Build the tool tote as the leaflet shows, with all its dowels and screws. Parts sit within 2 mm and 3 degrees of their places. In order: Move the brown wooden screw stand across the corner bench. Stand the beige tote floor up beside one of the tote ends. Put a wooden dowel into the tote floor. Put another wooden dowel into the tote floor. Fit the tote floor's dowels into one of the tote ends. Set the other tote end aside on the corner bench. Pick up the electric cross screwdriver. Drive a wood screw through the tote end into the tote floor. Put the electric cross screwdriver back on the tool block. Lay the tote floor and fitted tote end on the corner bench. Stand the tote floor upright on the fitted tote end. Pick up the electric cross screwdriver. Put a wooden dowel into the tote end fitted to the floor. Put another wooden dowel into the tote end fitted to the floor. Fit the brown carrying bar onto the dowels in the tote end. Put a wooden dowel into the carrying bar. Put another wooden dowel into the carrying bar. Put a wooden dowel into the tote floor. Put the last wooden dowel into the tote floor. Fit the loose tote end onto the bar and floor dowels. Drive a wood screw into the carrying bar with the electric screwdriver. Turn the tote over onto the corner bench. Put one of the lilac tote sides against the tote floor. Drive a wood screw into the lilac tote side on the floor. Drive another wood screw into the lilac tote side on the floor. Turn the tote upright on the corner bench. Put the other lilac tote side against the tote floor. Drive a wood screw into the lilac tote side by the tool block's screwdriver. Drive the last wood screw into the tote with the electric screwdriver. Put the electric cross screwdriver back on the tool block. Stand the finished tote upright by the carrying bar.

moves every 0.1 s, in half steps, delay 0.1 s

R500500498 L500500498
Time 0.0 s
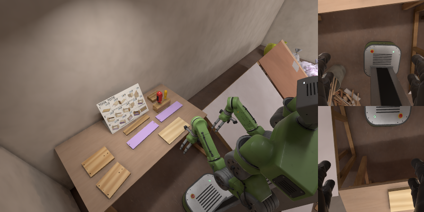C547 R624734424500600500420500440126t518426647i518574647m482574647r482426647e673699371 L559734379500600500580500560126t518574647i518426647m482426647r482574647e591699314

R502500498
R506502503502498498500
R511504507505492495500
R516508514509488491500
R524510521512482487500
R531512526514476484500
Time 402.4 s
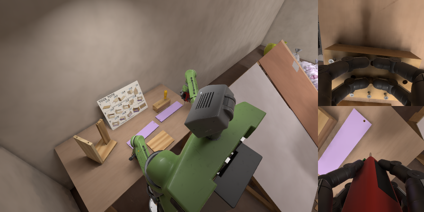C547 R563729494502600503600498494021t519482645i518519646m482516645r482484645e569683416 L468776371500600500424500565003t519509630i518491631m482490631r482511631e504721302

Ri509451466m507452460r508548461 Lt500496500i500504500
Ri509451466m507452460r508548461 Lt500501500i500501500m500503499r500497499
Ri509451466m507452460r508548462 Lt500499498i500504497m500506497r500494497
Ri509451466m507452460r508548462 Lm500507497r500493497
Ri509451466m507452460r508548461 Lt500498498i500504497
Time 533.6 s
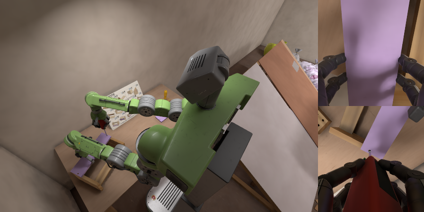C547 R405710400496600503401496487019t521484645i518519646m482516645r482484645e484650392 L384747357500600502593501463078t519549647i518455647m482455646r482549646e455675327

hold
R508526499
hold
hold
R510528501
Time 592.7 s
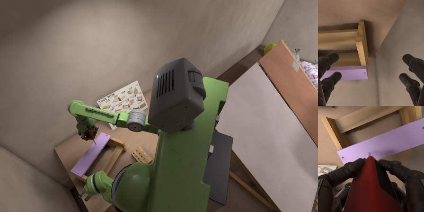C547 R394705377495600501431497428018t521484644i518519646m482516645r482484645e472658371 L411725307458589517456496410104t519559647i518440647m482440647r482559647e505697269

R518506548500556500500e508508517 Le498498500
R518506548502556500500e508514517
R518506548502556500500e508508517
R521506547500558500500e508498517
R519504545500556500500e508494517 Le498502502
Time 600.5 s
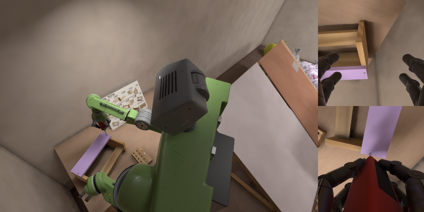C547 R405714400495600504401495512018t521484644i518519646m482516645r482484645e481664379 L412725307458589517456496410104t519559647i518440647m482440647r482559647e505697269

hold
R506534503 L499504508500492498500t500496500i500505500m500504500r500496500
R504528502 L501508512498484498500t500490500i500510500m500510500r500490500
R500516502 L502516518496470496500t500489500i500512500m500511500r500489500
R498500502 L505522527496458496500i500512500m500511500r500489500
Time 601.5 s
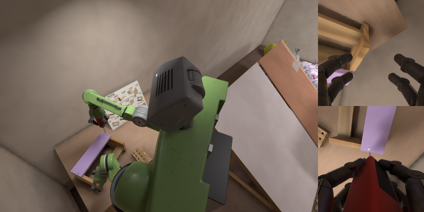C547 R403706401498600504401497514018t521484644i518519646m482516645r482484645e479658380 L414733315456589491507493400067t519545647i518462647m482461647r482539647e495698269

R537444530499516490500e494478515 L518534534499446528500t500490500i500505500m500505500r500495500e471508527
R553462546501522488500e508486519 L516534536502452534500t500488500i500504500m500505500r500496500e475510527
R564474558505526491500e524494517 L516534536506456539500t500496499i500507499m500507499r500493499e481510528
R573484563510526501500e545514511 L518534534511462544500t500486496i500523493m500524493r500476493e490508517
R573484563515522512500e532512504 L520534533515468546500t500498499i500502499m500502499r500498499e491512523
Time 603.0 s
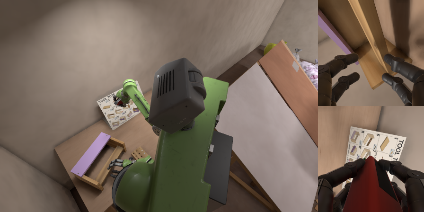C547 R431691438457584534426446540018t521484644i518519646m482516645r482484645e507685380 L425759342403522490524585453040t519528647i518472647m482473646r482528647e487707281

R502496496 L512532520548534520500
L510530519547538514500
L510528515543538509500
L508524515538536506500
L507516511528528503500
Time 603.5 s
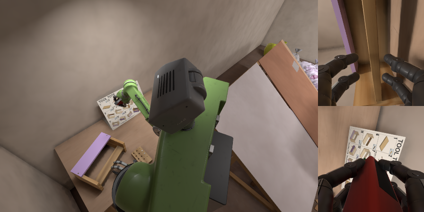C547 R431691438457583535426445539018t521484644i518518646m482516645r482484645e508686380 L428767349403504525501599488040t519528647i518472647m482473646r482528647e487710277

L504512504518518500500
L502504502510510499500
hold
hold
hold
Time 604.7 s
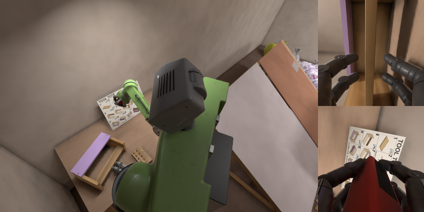C547 R431691438457583535426445539018t521484644i518518646m482516645r482484645e508686380 L428769350407500536500600500040t519528647i518472647m482473646r482528647e487711275

L485496506
L474496513
L466496516
L460498515
L462500512
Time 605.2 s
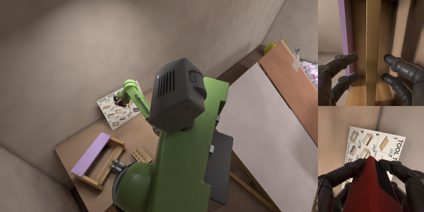C547 R431691438457583535426445539018t521484644i518518646m482516645r482484645e508686380 L421768353407500536500600500040t519528647i518472647m482473646r482528647e487711278

L473498509
L483498504
L494500503
hold
hold
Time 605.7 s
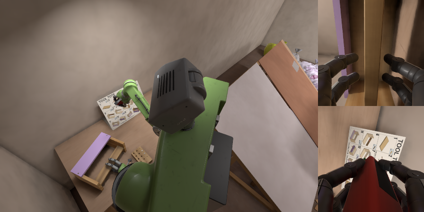C547 R431691438457583535426445539018t521484644i518518646m482516645r482484645e508686380 L416768355407500536500600500040t519528647i518472647m482473646r482528647e486711281

hold
Lt500495500i500505500m500505500r500495500
L500498496
Lt500495500i500505500m500505500r500495500
Lt500495500i500505500m500505500r500495500
Lt500495500i500505500m500505500r500495500
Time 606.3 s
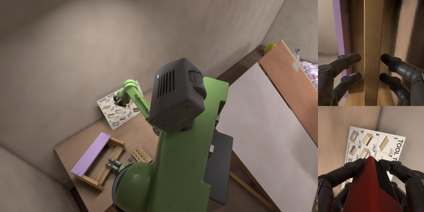C547 R431691438457583534426445539018t521484644i518518646m482516645r482484645e508686380 L416768355407500536500600500031t519523647i518476647m482477646r482523647e486711281

Lt500495500i500505500m500505500r500495500
Lt500495500i500505500m500505500r500495500
Lt500495500i500505500m500505500r500495500
Lt500495500i500505500m500505500r500495500
L502498500500498500500t500500499i500506500m500505500r500495500
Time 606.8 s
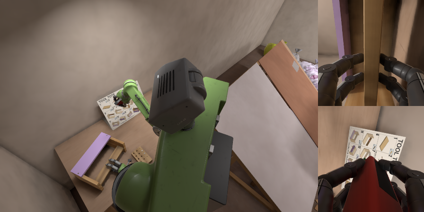C547 R431691438457583534426445539018t521484644i518518646m482516645r482484645e508686380 L416768355407500536500600500016t519516647i518484647m482484647r482516647e486711281

Lt500498499i500502499m500502499r500498499
L500498498500500500500t500483492i500522489m500522489r500478489
L500498498t500469484i500539475m500539475r500460474
Lt500462474i500548461m500548461r500450460
Lt500463475i500548462m500548462r500452462
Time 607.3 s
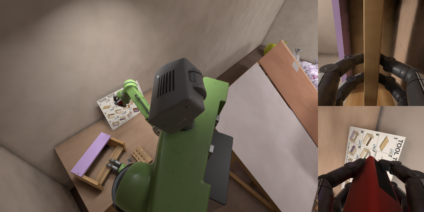C547 R431691438457583534426445539018t521484644i518518646m482516645r482484645e508686380 L415768355407500536500600499011t519514646i518486646m482486646r482514646e486711281

hold
Lt500464476r500453463
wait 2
L502490498498500496500
L502482498497500492500
L500468498496500485500
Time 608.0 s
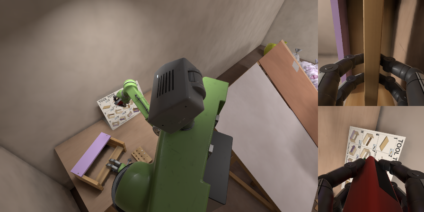C547 R431692438457583534426445539018t521484644i518518646m482516645r482484645e508686380 L415768355407503536502600498011t519513646i518487646m482487645r482514646e486711280

L500458500493498477500
L500448500489498473500
L498444502489500471500
L496446502490500469500
L494446503490500469500
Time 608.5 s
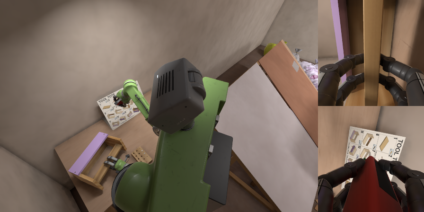C547 R431691438457583534426445539018t521484644i518518646m482516645r482484645e508686380 L414758355410527534525596489011t519513646i518487646m482487645r482514646e489706269

L493448505488500468500
L491454505490500469500
L489458505490500469500
L489460505489500471500e495480522
L489462505487500470500e490484531
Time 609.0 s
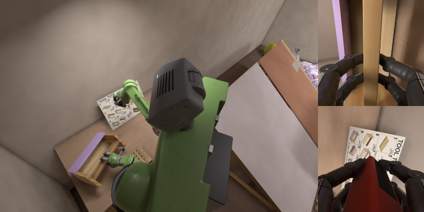C547 R431691438457583534426445539018t521484644i518518646m482516645r482484645e508686380 L412748356422556529552583480011t519513646i518487646m482487645r482514646e491699268

L487466505488500468500
L485470506490500469500
L485474506490500469500
L483476508490500469500
L481480506488500468500
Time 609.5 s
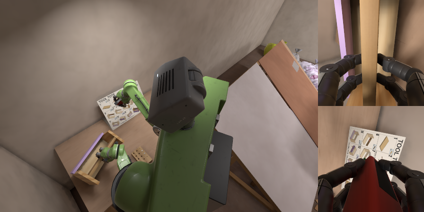C547 R431692438457583534426445539018t521484644i518518646m482516645r482484645e508686380 L408742358442579522573562472011t519513645i518486646m482487646r482513645e486694278

L479484506487500470500
L479486506489500471500t499466478i500550460m500549461r500454465
L477484507489500471500t499467479i500551458m500550459r500455466
L477482509491500473500t499467478i500551459m500550459r500455465
L477484509491500475500
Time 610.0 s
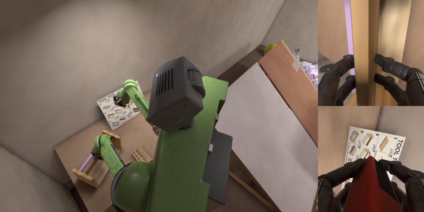C547 R431692438457583535426445539018t521484644i518518646m482516645r482484645e508686380 L403742360469594512588533465011t519511644i518484648m482485647r482512644e474688292

R504496496 L479490508491500473500
L479490508491500475500
L481490506490500479500
L485488504492500481500
L490486503494500485500
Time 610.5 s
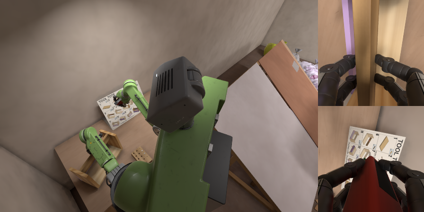C547 R431692438457583535426445539018t521484644i518518646m482516645r482484645e508686380 L397742362492600503593508463011t518511644i518484647m482485647r482511644e459679305

L494488501497500490500
L498490500499500494500
L500490498498500496500
hold
hold
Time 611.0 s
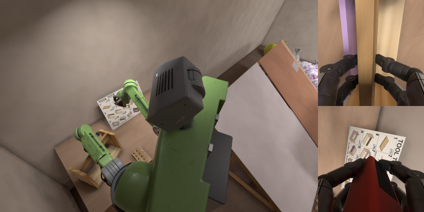C547 R431692438457583534426445539018t521484644i518518646m482516645r482484645e508686380 L396742363500600500593500463011t518511644i518485647m482485647r482511644e452675309

hold
L502484496
L502474496
L502458498500502500500
L500448498500506502500
L498454500502516502500
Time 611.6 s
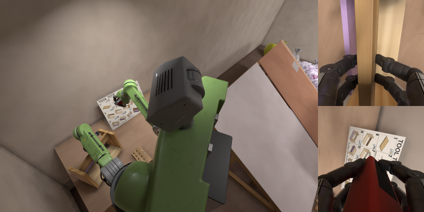C547 R431692438457583534426445539018t521484644i518518646m482516645r482484645e508686380 L396739363500600500593500463011t518511644i518485647m482485647r482511644e452674310

L496466500500526502500
L492476501500534502500
L490482501500538502500
L488488501502538502500
L488490503502540502500
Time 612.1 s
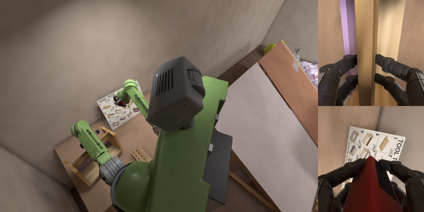C547 R431692438457583534426445539018t521484644i518518646m482516645r482484645e508686380 L394733364499600500582501442011t518511644i518485647m482485647r482511644e451672310

L490488503502540502500
L490486501500540502500
L492486499500540502500
L490486501500540504500
L490488501500538504500
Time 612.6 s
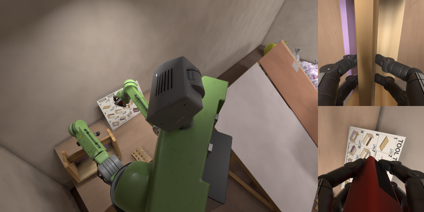C547 R431692438457583534426445539018t521484644i518518646m482516645r482484645e508686380 L390733365498600501556502417011t518511644i518485647m482485647r482511644e449672312

L490488503502538504500
L492488503502540502500
L492488501500540502500i500550460m500549460
L490486501500540504500
L490486501500540504500
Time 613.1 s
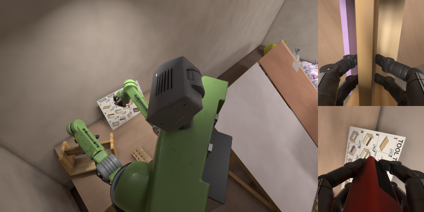C547 R431692438457583534426445539018t521484644i518518646m482516645r482484645e508686380 L386733366496600502523502403011t518511644i518485647m482485647r482511644e447673313

L492486501500538504500
L492486501500538504500
L492488501500540502500
L490488503500540504500
L490486503500540504500
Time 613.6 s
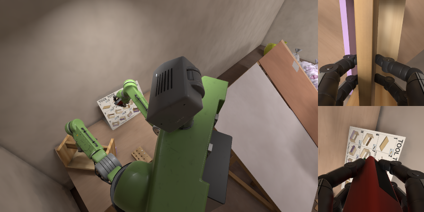C547 R431692438457583534426445539018t521484644i518518646m482516645r482484645e508686380 L383733367495600502488501401011t518511644i518484647m482485647r482511644e445673314

L492486501500540504500
L490486501500538504500
Re496496504 L492488501500538504500e487504509
L490486501500540504500
L490488499500540504500
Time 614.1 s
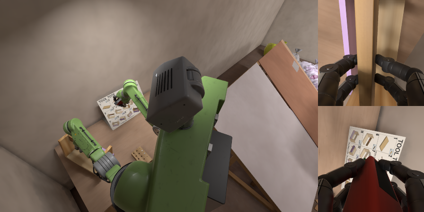C547 R431692438457583534426445539018t521484644i518518646m482516645r482484645e509686380 L379732368493600503454499411011t518511644i518484647m482485647r482511644e443674315

L490488501498538504500
L492490501498538504500
L492488503500540504500
L492490501500540504500
L492488501499540506500
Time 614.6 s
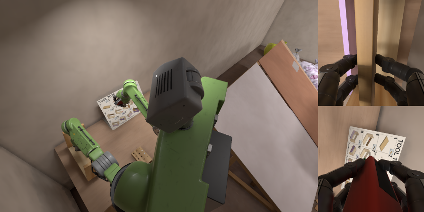C547 R431692438457583534426445539018t521484644i518518646m482516645r482484645e509686380 L376732369492600503428497431011t518511644i518484647m482485647r482511644e440674317

L492490501497540506500
L490490501498540504500
L490490501498538504500
L490492501497538506500
L492492501497540506500t501466477i500550461m500549461r500455464
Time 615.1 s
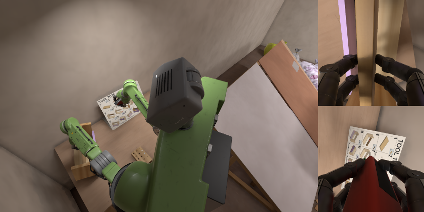C547 R431692438457583534426445539018t521484644i518518646m482516645r482484645e509686380 L373733371491600504407493464011t518511644i518484647m482485647r482511644e438674318

L492492501498540504500
L492492501500538504500
L492492501499538506500
L492494501497540506500
L490494501497540506500
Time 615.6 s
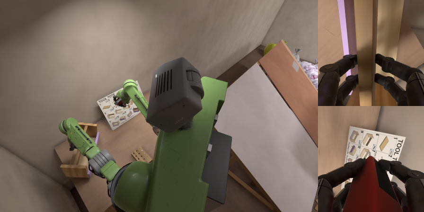C547 R431692438457583534426445539018t521484644i518518646m482516645r482484645e509686380 L370734372490599505401490495011t519511644i518484647m482485647r482511644e436674319

L490494501497538506500
L492494501497536506500
L494494501498532504500
L496494500498524504500
L498492498500516504500
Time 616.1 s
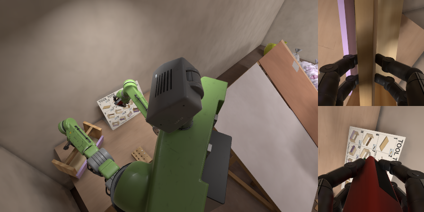C547 R431692438457583534426445539018t521484644i518518646m482516645r482484645e509686380 L366736373488599506406487532011t519511644i518484647m482485647r482511644e434672320

L502488496500508502500
hold
hold
hold
hold
